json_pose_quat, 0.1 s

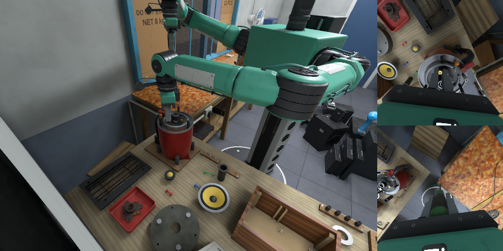R 499 -296 401, 0 0 -100, -26 -97 0, 29. L 639 -4 217, 0 0 -100, -31 -95 0, 9. Base. Camera 837 516 602, -39 -69 -61, -88 46 4
{"right": {"position": [0.499, -0.296, 0.401], "rotation": [0.002, 0.992, -0.129, -0.001], "gripper": 0.029}, "left": {"position": [0.639, -0.004, 0.217], "rotation": [0.000, 0.987, -0.159, 0.000], "gripper": 0.009}, "base": [0.000, 0.000, 0.000]}

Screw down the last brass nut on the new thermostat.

{"right": {"position": [0.499, -0.296, 0.402], "gripper": 0.000}, "left": {"position": [0.639, -0.005, 0.216], "gripper": 0.024}}
